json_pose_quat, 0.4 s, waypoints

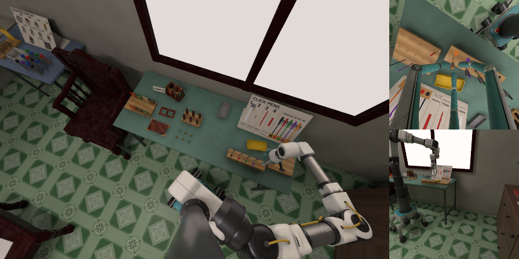R 480 -208 910, 0 0 -100, -29 96 0, 26, tips 0 -20 200, 16 10 199, -17 10 199. Base. Head 39 69. Camera 19 26 2037, 28 23 -93, 63 -78 -1
{"arm": {"position": [0.480, -0.208, 0.910], "rotation": [0.001, -0.147, 0.989, -0.002], "gripper": 0.026, "thumb": [0.000, -0.020, 0.200], "index": [0.016, 0.010, 0.199], "middle": [-0.017, 0.010, 0.199]}, "base": [0.000, 0.000, 0.000], "head": [0.683, 1.200]}

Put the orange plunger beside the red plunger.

{"arm": {"rotation": [0.002, -0.147, 0.989, -0.002], "gripper": 0.013, "thumb": [0.000, -0.012, 0.200], "index": [0.011, 0.007, 0.199], "middle": [-0.011, 0.007, 0.199]}}
